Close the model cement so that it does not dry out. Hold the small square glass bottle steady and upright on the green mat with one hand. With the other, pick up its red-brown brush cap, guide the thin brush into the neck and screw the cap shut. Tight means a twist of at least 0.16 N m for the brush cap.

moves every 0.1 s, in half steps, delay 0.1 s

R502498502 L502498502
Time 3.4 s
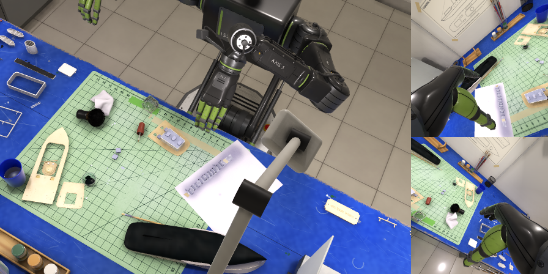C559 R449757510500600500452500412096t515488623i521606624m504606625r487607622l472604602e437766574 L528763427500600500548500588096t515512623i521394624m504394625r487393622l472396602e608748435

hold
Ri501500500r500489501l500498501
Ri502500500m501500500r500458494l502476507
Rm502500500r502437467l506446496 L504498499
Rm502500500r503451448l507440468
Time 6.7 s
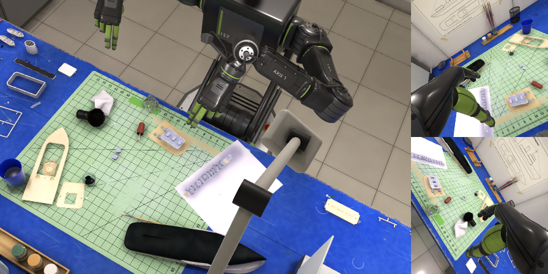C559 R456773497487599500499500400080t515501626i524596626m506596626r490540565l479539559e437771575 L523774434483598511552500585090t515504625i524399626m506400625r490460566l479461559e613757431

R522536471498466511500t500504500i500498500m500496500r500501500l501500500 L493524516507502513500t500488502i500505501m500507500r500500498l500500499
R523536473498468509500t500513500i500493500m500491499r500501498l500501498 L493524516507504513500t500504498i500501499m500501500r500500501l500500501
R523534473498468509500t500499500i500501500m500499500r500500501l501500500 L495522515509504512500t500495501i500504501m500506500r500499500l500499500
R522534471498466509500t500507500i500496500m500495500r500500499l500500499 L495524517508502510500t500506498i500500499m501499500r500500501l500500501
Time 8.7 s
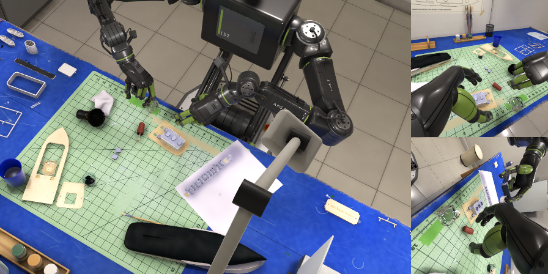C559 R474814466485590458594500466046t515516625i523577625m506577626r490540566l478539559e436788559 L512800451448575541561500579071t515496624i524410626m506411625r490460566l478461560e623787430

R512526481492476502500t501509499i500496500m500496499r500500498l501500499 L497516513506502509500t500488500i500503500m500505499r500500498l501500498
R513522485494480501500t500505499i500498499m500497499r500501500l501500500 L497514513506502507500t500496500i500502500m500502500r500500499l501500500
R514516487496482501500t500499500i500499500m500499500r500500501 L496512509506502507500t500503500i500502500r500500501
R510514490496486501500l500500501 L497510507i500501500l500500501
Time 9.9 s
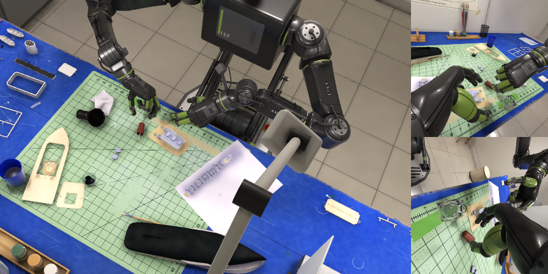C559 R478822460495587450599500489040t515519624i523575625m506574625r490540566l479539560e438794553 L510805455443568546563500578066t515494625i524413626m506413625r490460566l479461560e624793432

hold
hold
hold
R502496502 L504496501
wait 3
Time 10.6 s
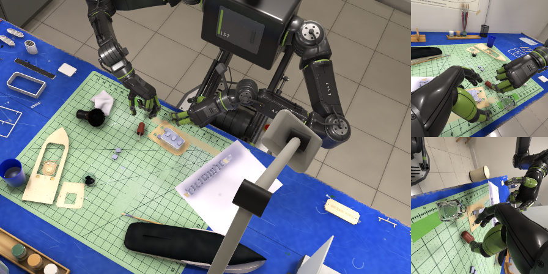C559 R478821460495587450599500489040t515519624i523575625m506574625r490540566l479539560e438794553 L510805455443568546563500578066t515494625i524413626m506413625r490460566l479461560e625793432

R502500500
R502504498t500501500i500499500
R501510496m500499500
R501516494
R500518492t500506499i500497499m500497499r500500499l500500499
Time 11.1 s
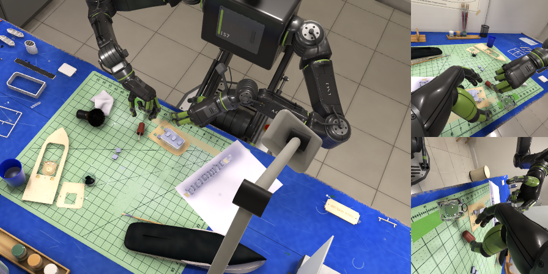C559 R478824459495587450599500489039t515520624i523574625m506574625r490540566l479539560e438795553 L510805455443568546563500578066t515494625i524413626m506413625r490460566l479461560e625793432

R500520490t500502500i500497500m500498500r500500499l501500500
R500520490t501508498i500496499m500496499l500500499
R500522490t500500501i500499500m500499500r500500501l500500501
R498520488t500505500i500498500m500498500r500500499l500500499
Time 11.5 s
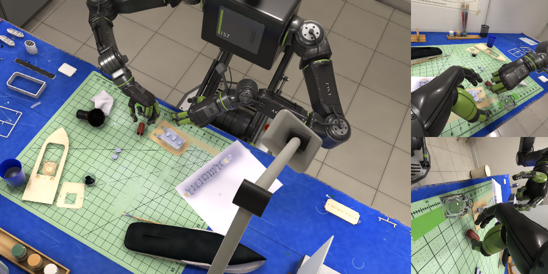C559 R478829456495587450599500489029t516526623i523570625m506570624r490540566l479539559e439797551 L510805455443568546563500578066t515494625i524413626m506413625r490460566l479461560e625793432

R498516490t500497501i500502501m500501501r500500501l500500501
R499512494t500497500i500501500
R500508498r500500501
hold
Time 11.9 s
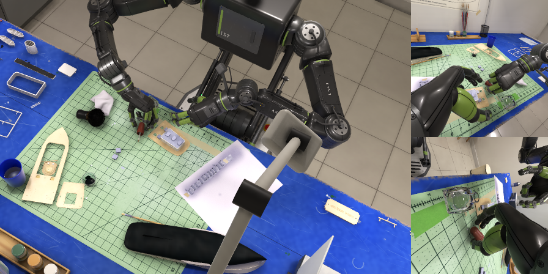C559 R477832455495587450599500489033t515523624i523571625m506571625r490540566l478539560e439799550 L510805455443568546563500578066t515494625i524413626m506413625r490460566l479461560e625793432

hold
R502500502t500503500i500497500m500496500
Rt500504499i500499500m500498499r500500499l501500499
Rt501510498i500497499m500495498r500500497l501500498
R500502500t501516496i500493499m500493498l501500497
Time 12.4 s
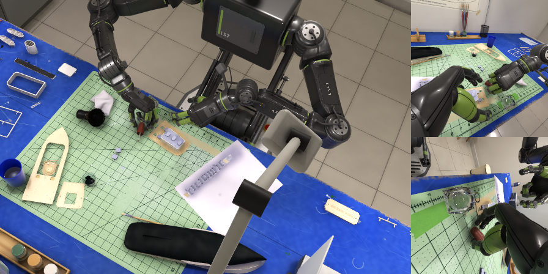C559 R477832455495587450599500489026t516528623i523569625m506568624r490540565l479539559e439799550 L510805455443568546563500578066t515494625i524413626m506413625r490460566l479461560e625793432

Rt501517496i499492499m500492498r500500497
Ri499493499r500500497l501500497
Rt501511497i499491498m500493498r500500497
Rr500500497l500500498
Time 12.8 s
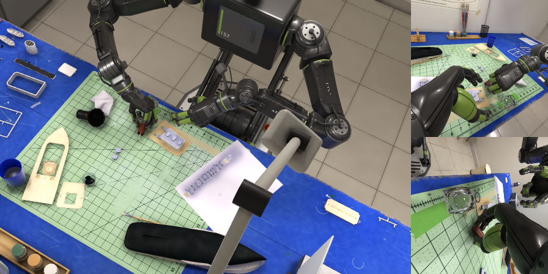C559 R477832455495587450599500489014t516535622i523566625m506564624r490540561l479539555e439799550 L510805455443568546563500578066t515494625i524413626m506413625r490460566l479461560e625793432

Rt501512496i500491498m500493498r500500497l500500498
Rt501513496m500493498l500501498
Rr500501498l500501498
Rr500501498l500501498
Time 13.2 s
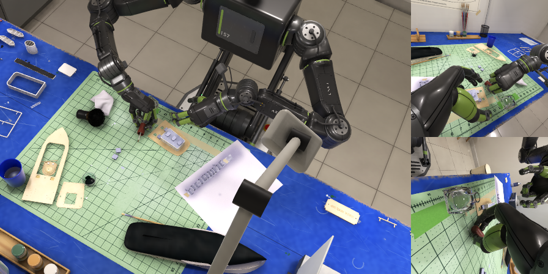C559 R477832455495586450599500489014t516535623i523565625m506563624r490540558l479540552e439799550 L510805455443568546563500578066t515494625i524413626m506413625r490460566l479461560e625793432

R500500502
R500498502
R500494500r499501499l500501499
R500484502
R502472502t501508498i499495499m500496499r500502499l500501499
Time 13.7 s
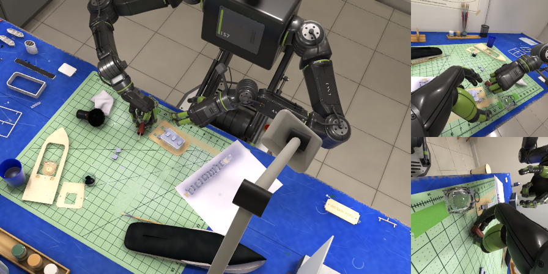C559 R477831455495587450599500489014t516535623i524565625m506563624r490541556l478541551e439798550 L510805455443568546563500578066t515494625i524413626m506413625r490460566l479461560e625793432

R502466502
R502464500t501510497i499494499m500495499
R502466500
R504470501
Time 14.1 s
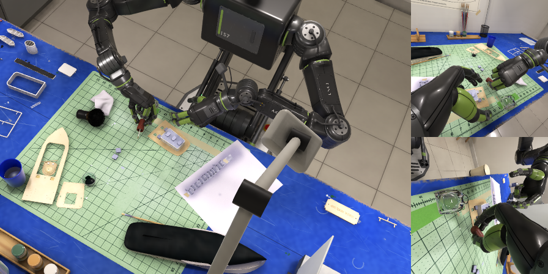C559 R477824455495587450599500489014t516534623i523565625m507563625r490543556l478542550e439796549 L510805455443568546563500578066t515494625i524413626m506413625r490460566l479461560e625793432

R502478502t501511497i500493499m499494498r499501500
R502486502
hold
R502496500t501513496i499493498m500494498
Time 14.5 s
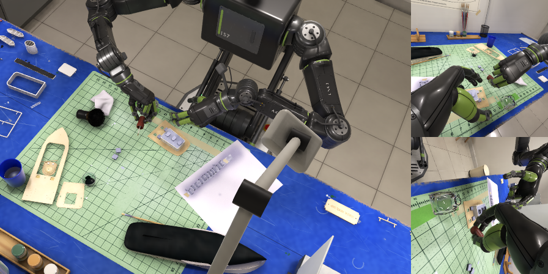C559 R477821455495587450599500489014t516534624i524564626m506562625r490543556l478542550e439795548 L510805455443568546563500578066t515494625i524413626m506413625r490460566l479461560e625793432

hold
hold
R500496502502502500500
hold
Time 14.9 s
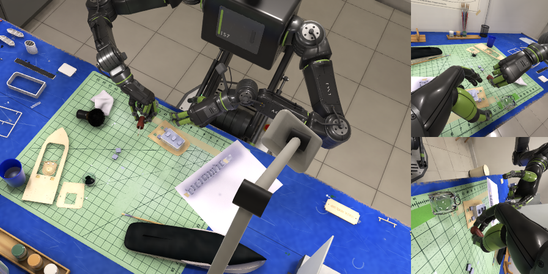C559 R477821455494587451599500488014t516534624i524564626m506562625r490543556l478542550e439795548 L510805455443568546563500578066t515494625i524413626m506413625r490460566l479461560e625793432

R500492502504504501500
R500488502508506500500
R502484502512508498500
R503484503514510497500 L500500502
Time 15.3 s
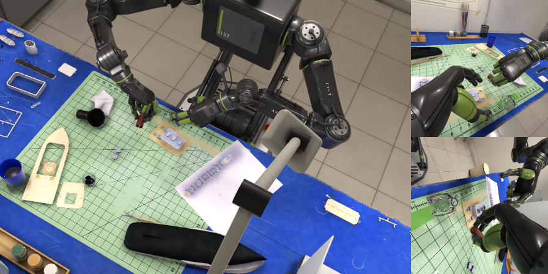C559 R477819455493590456599500484014t516534624i524564626m506562625r490543556l478542550e439794546 L510805455443568546563500578066t515494625i524413626m506413625r490460566l479461560e625793432

R503482503516512497500
R501480506520512496500 L498500502
R501476504522516495500e500476480 L498500502500500502500
R501476504523518493500e500472480 L497504503
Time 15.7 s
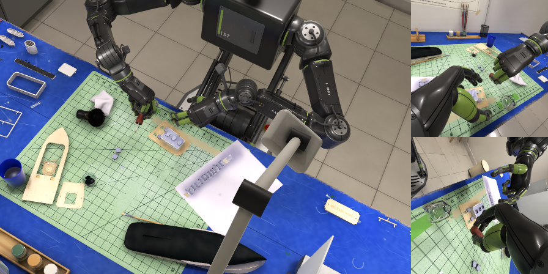C559 R477816456492595469597500475014t516534624i524564626m506562625r490543556l478542550e439790543 L510805455443568546563500578066t515494625i524413626m506413625r490460566l479461560e624794432

R501476506525520493500e502478479 L497504505
R500474508527520490500 L497504507
R500474508526520488500 L497504507
R500476508526520488500t502513496 L495506507
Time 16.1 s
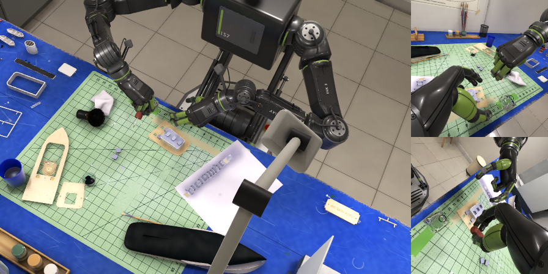C559 R477811458496599489592499460014t516534624i524564626m506562625r490543556l478542550e439786539 L509807456443568546563500578066t515494625i524413626m506413625r490460566l479461560e623795432

R500480508526520488500 L495506507
R500480508524520487500 L494506509
R502484510523520485500 L494506509500500502500
R500486510523522485500 L492508510
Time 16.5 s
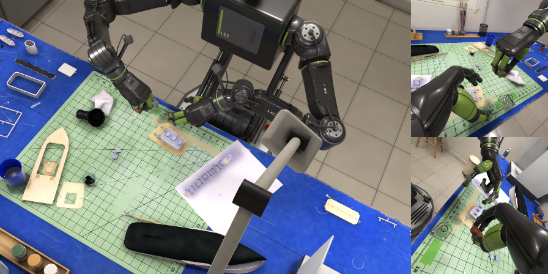C559 R477807461506600508585499447014t516534624i524564626m506562625r490543556l478542550e440784536 L507808457442568546563500578066t515494625i524413626m506413625r490460566l479461560e621797432

R500490510523522483500 L490510510
R501492512523520483500 L490510510
R501494512521520481500 L490510512502500502500
R501494512520522479500 L488510513t500499500m500501500
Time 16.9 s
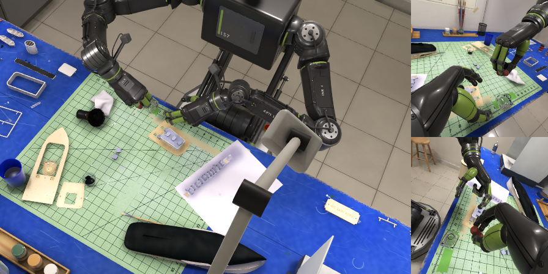C559 R477806464521595522575498434014t516534624i524564626m506562625r490543556l478542550e439784537 L505811459442567547563500578066t515494625i524413626m506413625r490460566l479461560e619799432

R499494513520522479500 L487512515t500499500m500500499
R499496515518520480500 L485514515t500499500m500499500
R501496516518520478500e494504522 L483518516t500501500m500499500
R501494516517522476500 L479520519500500502500t500499500m500501500
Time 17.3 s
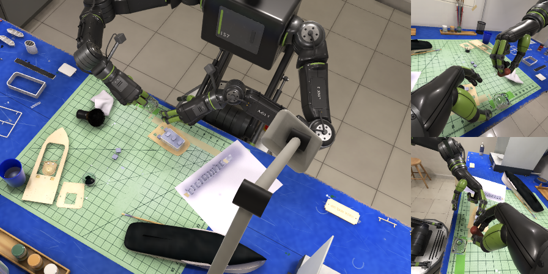C559 R478805467540586530564498423014t516534624i524564626m506562625r490543556l478542550e438786541 L501815462442567547563500578066t515493625i524413626m506412625r490460566l479461560e614802433

R501496516515522476500 L477522519t500499500i500501500m500501500
R502498518515522476500 L476522519i500499500
R504498518513522477500 L476526521i500501500
R504498518513522475500 L474526524502500502500i499500500
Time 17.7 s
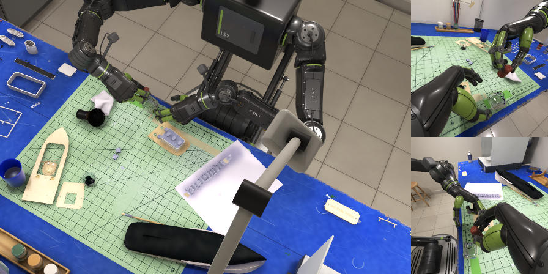C559 R479804470560574531549497413014t516534624i524564626m506562625r490543556l478542550e437788548 L495820467442566547563500578065t515493625i524413626m506413625r490460566l479461560e608808435

R504498518511520475500 L474526524t500495500i500502500m500503500r500500499l500500499e471518510
R503498516509518476500 L474524524500500502500t500501500i500499500m500501500r499500500l501500500
R503498514508518478500 L476524521t500501500i500501500r499500500
R505500513508516480500 L479522519r500500501
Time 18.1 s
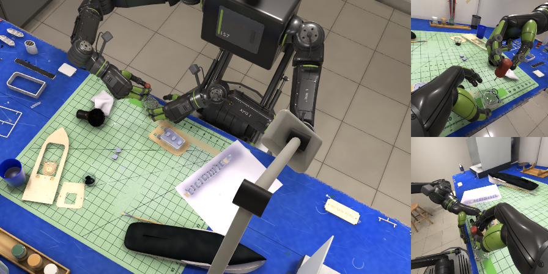C559 R479803473576560526536496407014t516534624i524564626m506562625r490543556l478542550e437791556 L489826471441565548563500578063t515492625i524413626m506415625r490460566l479461559e602812438

R503500514506514482500 L483518516r501500500
R502500512503512487500 L487516515500500502500i500499500
R504498507502510489500 L488512513i500501500
R505498505502506491500 L490508508
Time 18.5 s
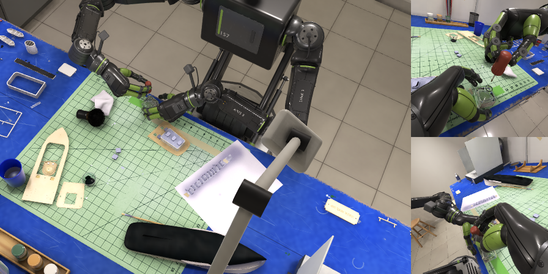C559 R480803475584550521527496404014t516534624i524564626m506562625r490543556l478542550e437792562 L486830474441565548563500578063t515492625i524414626m506415625r491460566l479461560e599816440

R503498503503504493500 L493504506
R503500503 L497504503
R503498503
hold
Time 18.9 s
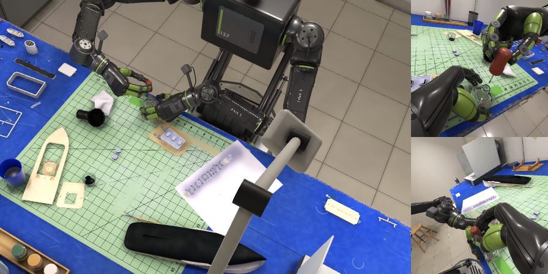C559 R480803476586547520525496403014t516534624i524564626m506562625r490543556l478542550e437792564 L484831475441565548563500578062t515492625i523415626m506415625r491460566l479461560e597817441

Rt503513496i498493498
hold
Lt500496500i500504500m500504500
L502498500t500493500i500503500
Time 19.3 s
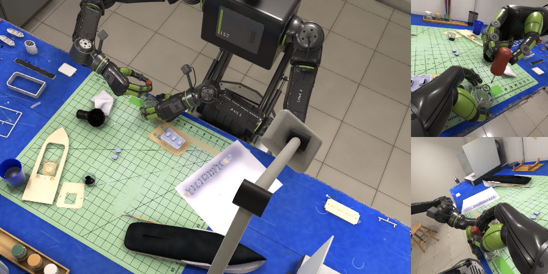C559 R480803476586547520525496403014t518534624i523564626m506561625r490543556l478542550e437792564 L484831475441565548563500578061t515491625i523416626m506415625r491460566l479461560e597817441

Lt500496500i500503500
Lt500490499i500505499m500505499r499500499l500500499
L502498500t500497500i500504500m500505500r499500500l499500500
Rt500513495m500496498 Lt500494500i500508500m500508500
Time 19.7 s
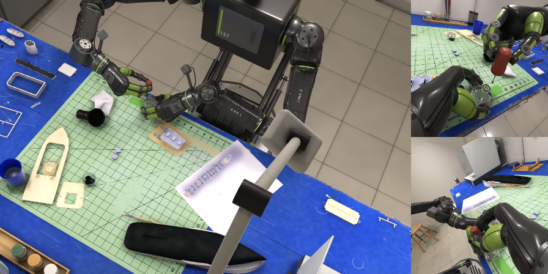C559 R480803476586547520525496403014t518534624i523564626m506561625r490543556l478542550e437792564 L484831475441565548563500578046t515482624i523421625m506422625r490460566l479461559e597817441

Lt500492499i500505500m500504500r500500499l500500499
Lt500497500i500504500m500503500r501500500l501500500
Lt500502500i500505500m500500501
Lt501491499i500505499m500505499r500499500
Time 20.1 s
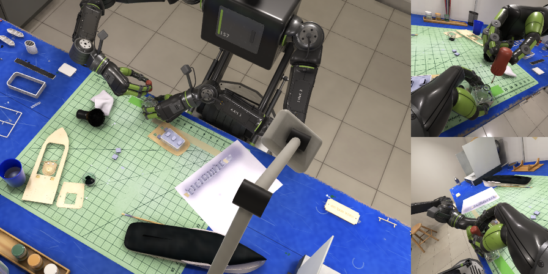C559 R480803476586547520525496403014t517534623i523564626m506561625r490543556l478542550e437792564 L484831475441565548563500578040t515481624i523427625m506425625r491460566l479461559e597817441

Lt502478495i499509498m500511497r500500497l500500498
Lt503468490i499513497m499514495l501500497
Lr500500497
Lt503470490i499516496m499516495r500500497l501499497
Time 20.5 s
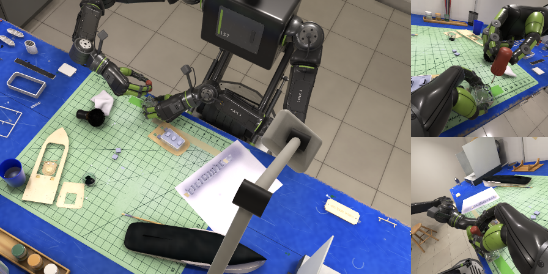C559 R480803476586547520525496403014t517534623i523564626m506561625r490543556l478542550e437792564 L484831475441565548563500578035t515477624i524428625m506426625r491460563l479461557e597817441

hold
Lr500500497l500500498
Lr500500497l500500498
Lt502472491i498515496m500515495l500500498
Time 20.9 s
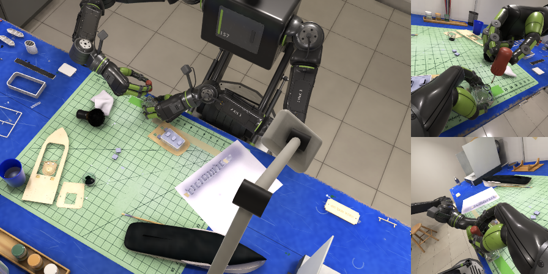C559 R480803476586547520525496403014t517534623i523564626m506561625r490543556l478542550e437792564 L484831475441565548563500578035t516477624i524428625m506427625r491460559l479460554e597817441

Rt500513496
Lt502474492i498514497m499514496r499499498l500499499
R502502500496502499500 Ll500499499
R502504500493502497500 Lt502475493i499513497
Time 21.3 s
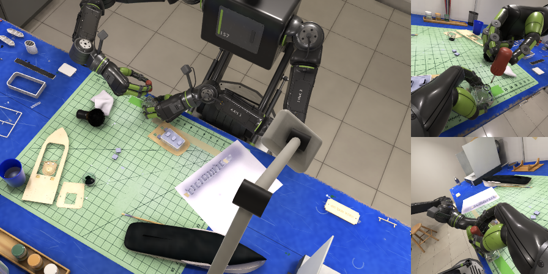C559 R480804476586547519524495403014t516534624i523564626m506562625r490543556l478542550e437792564 L484831475441565548563500578035t515478624i523428625m506427625r490459557l479459552e597817441

R502508500493500497500 Lm500513496r500498499l500499499
R504510499493500497500
R504512499 Lt501476493
R502512502 Li499512497
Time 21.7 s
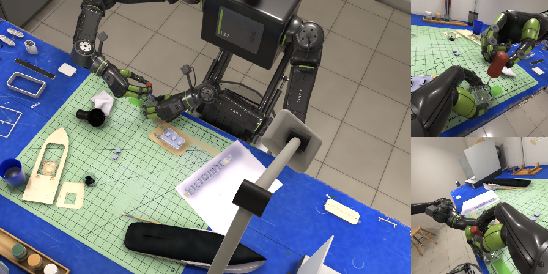C559 R480806475587546517524490403014t516534624i523564626m506562625r490543556l478542550e437794565 L484831475441565548563500578035t515478624i523428625m507427625r490458556l478458551e597817441

R502514502 Lr500499500
R504516501 Lt502475493i499513497
R504518501
R504516501
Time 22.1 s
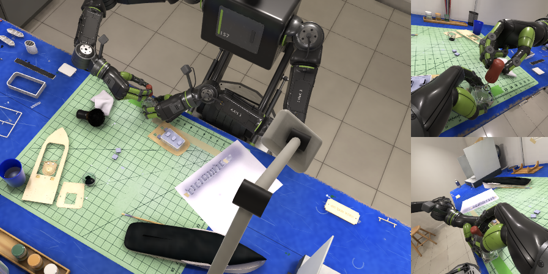C559 R480810476587546517524490403014t516534624i523564626m506562625r490543556l478542550e438795565 L484831475441565548563500578035t515478624i523428625m507427625r490457556l478458551e597817441

R504514499
R504514499
R502514502
R502510502
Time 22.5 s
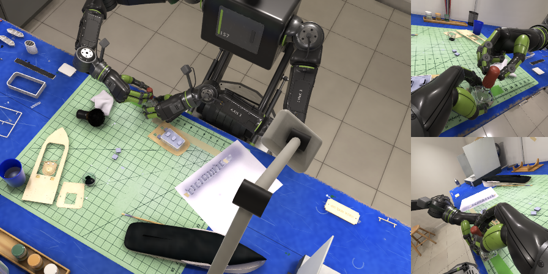C559 R481813476587546517524490403014t516534624i523564626m506562625r490543556l478542550e438796565 L484831475441565548563500578035t515478624i523428625m507427625r490457556l478458551e597817441

R500506502e499498496
R500504500e499498496
R500500500e500498498
Re500500498
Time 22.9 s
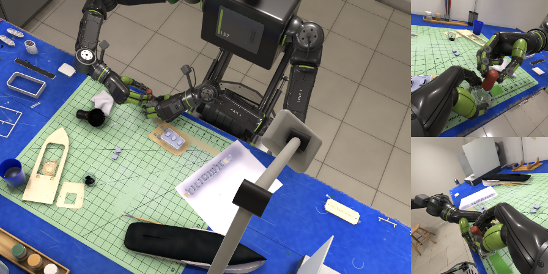C559 R480815475587546517524490403014t516534624i523564626m506562625r490543556l478542550e438796565 L484831475441565548563500578035t515478624i523428625m507427625r490457556l478458551e597817441

R502498502
hold
hold
hold
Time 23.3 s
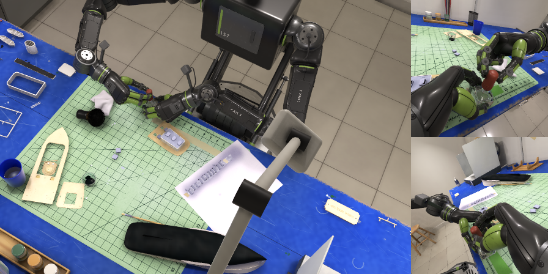C559 R480815476587546517524490403014t516534624i523564626m506562625r490543556l478542550e438796565 L484831475441565548563500578035t515478624i523428625m507427625r490457556l478458551e597817441

hold
hold
hold
Lt502474493i499514497m499514496
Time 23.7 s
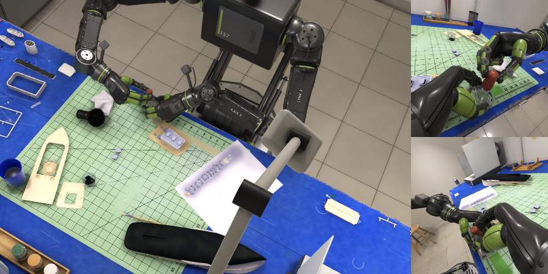C559 R480815476587546517524490403014t516534624i523564626m506562625r490543556l478542550e438796565 L484831475441565548563500578035t515478624i523428625m507427625r490457556l478458551e597817441

hold
hold
R502500502502500502500
R502502502 Lt502475493i499513497
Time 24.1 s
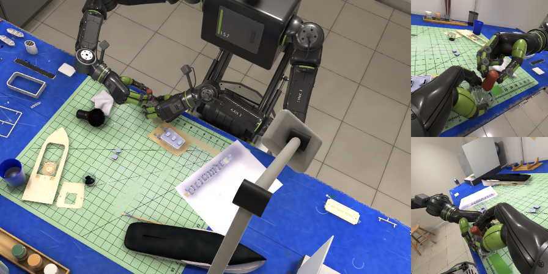C559 R480815476587546517524490403014t516534624i523564626m506562625r490543556l478542550e438796565 L484831475441565548563500578035t515478624i524429625m506427625r490457556l478458551e597817441

R502502502 Lt502476493
R502502502500500502500 Li499512497m500513496
R504502499 Lt502476494
R504504499t499513496i500493498
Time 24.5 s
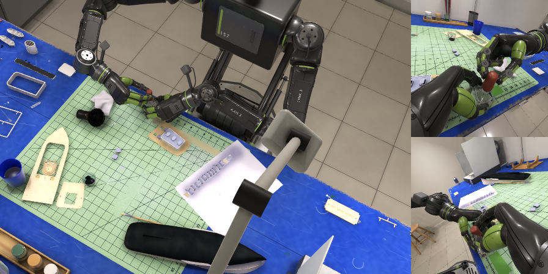C559 R480816476586547517524492403014t517534624i523564626m506562625r490543556l478542550e438796565 L484831475441565548563500578035t515478624i524429625m507427625r490457556l478458551e597817441

Rt499514495i500492497m499494498 Lm499513496
R502504502t499516495i500490497
R502506502t499518494i499489497m500492497
R504506501
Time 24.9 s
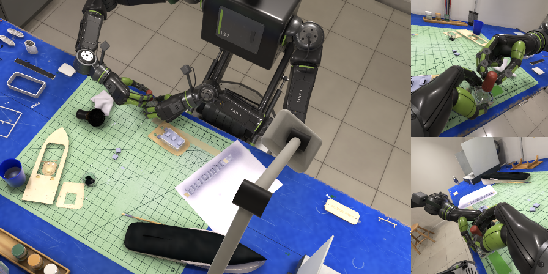C559 R480816476587547517524492403013t518535624i525565626m506561625r490543556l478542550e438796565 L484831475441565548563500578035t515478624i524429625m507427625r490457556l478458551e597817441

R504506501
hold
hold
R505502503
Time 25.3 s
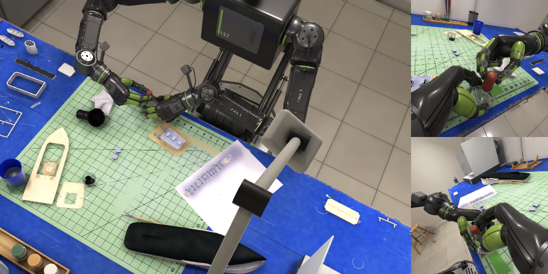C559 R480816475587547517524492403013t518536623i525565626m507562625r490543556l478542550e438797565 L484831475441565548563500578035t515478624i524429625m507427625r490457556l478458551e597817441

R505500503500504500500
R505500505500508500500
R506500507500512500500
R506500507500514500500
